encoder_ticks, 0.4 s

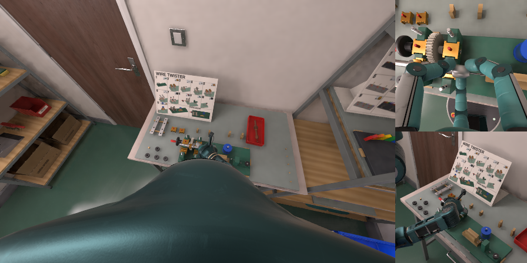R joints 36 -20 130 67 -86 88, 381 -12 145, 57 15 -81, -41 -80 -43, 19, tips 0 -19 152, 14 8 151, -16 10 152. Torso joints 746. Base. Camera 96 5 824, 50 3 -87, 7 -100 0
2456,1820,3523,2809,1071,3048,19,0,-19,152,14,8,151,-16,10,152,746,0,0,2048

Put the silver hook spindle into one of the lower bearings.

2469,1795,3455,2823,1094,2959,4,0,3,139,-12,-2,135,13,-4,132,746,0,0,2048
